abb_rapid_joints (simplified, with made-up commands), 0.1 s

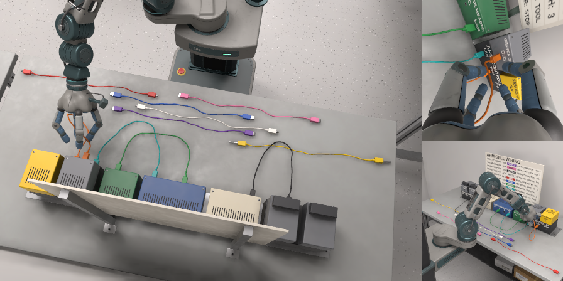R joints 78 -47 23 117 -23 -1 39, 594 -313 132, 73 2 -68, 33 -89 33, 43, tips 0 -30 158, 40 0 160, 0 33 158, -29 0 157. Torso joints 581. Base. Camera 927 152 1248, -33 -5 -94, -17 99 1
MoveAbsJ [78.0,-46.7,22.8,116.5,-23.0,-1.1,39.2], v10, fine, tool0;
g_MoveTo 43.5;
Set_thumb [0.0,-29.5,157.6];
Set_index [40.4,0.0,159.8];
Set_middle [0.0,32.9,158.4];
Set_ring [-29.5,0.0,157.3];
Set_torso [580.7];
Set_base [0.0,0.0,0.0];

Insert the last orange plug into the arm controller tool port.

MoveAbsJ [73.6,-52.7,7.3,129.8,-10.0,-2.4,51.3], v800, fine, tool0;
g_MoveTo 41.1;
Set_thumb [0.0,-29.1,157.6];
Set_index [29.4,0.0,157.8];
Set_middle [0.0,30.0,157.3];
Set_ring [-29.4,0.0,157.4];
Set_base [-0.1,0.0,0.0];
